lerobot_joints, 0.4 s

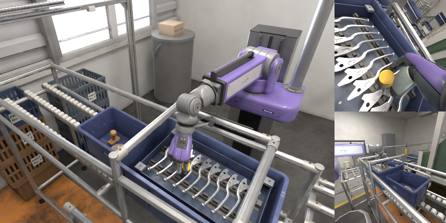R joints 11 89 7 11 -68 -34, 583 -66 979, -21 -12 -97, 92 32 -24, 44, tips 15 18 122, 24 77 123, 6 76 123, -9 31 78, -18 32 70. Torso joints 714. Camera 1078 197 1603, -68 -46 -57, -57 82 0
{"j1.pos": 11.1, "j2.pos": 88.5, "j3.pos": 6.5, "j4.pos": 10.8, "j5.pos": -67.6, "j6.pos": -34.0, "grip.pos": 47, "thumb_x.pos": 15.0, "thumb_y.pos": 17.9, "thumb_z.pos": 122.5, "index_x.pos": 24.2, "index_y.pos": 76.7, "index_z.pos": 123.4, "middle_x.pos": 6.2, "middle_y.pos": 76.1, "middle_z.pos": 123.3, "ring_x.pos": -8.6, "ring_y.pos": 31.2, "ring_z.pos": 78.2, "little_x.pos": -18.4, "little_y.pos": 31.8, "little_z.pos": 70.3, "t1.pos": 713.6}

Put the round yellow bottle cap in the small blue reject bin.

{"j1.pos": 11.0, "j2.pos": 88.5, "j3.pos": 7.1, "j4.pos": 10.6, "j5.pos": -67.7, "j6.pos": -33.9, "grip.pos": 29, "thumb_x.pos": 16.1, "thumb_y.pos": 29.3, "thumb_z.pos": 119.8, "index_x.pos": 22.9, "index_y.pos": 72.9, "index_z.pos": 122.5, "middle_x.pos": 6.3, "middle_y.pos": 64.7, "middle_z.pos": 120.8, "ring_x.pos": -8.6, "ring_y.pos": 30.2, "ring_z.pos": 74.2, "little_x.pos": -16.4, "little_y.pos": 30.8, "little_z.pos": 66.3, "t1.pos": 713.6}
